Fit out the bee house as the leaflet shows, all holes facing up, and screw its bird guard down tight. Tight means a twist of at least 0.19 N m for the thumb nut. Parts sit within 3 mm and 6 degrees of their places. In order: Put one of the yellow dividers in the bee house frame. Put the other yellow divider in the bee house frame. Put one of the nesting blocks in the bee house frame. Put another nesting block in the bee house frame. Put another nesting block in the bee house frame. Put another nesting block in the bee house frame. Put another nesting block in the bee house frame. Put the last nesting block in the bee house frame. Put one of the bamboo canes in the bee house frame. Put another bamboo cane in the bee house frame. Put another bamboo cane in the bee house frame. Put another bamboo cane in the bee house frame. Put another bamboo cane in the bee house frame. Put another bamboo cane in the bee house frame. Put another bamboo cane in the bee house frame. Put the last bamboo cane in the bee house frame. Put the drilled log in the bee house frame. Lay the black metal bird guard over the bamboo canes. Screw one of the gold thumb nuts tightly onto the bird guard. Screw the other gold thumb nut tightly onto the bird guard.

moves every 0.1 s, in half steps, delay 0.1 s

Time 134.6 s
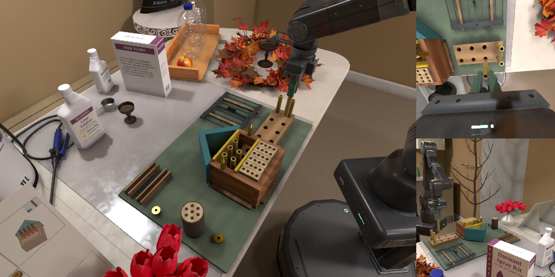C547 R567624414500600500557500582014e617510359

R481426477
R462420455
R440434432
R425460413
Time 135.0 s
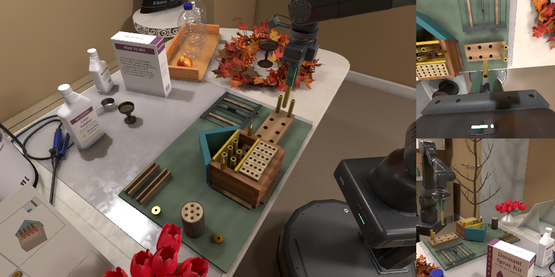C547 R559607405500600501557499582014e624508352

R417484405
R413496405
R413504405
R415512405
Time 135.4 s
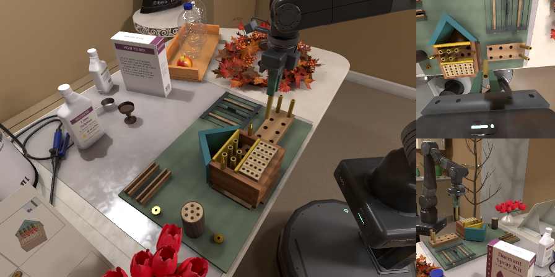C547 R542605387501600501557499582014e620509351

R425528417
R444550436
R465566461
R487572484
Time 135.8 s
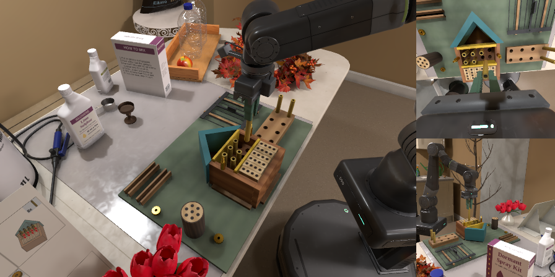C547 R527615371501600500557499582014e605512349

R500562498
R502540500
R502522500
R502508500
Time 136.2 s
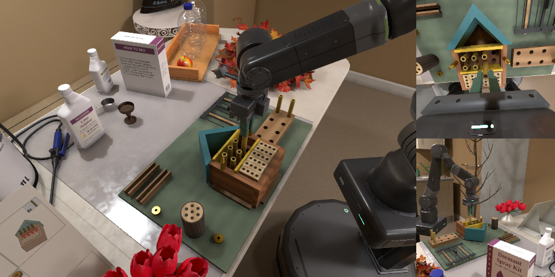C547 R527624371500600500557500582014e600513349

hold
hold
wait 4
R504502498
R504508498
